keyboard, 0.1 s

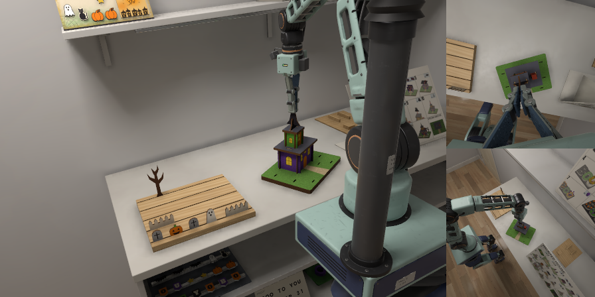R 199 401 1096, 1 100 -1, 62 0 79, 3. Base. Camera 650, -4 44 90, 100 10 0

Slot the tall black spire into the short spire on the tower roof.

> f2 x3
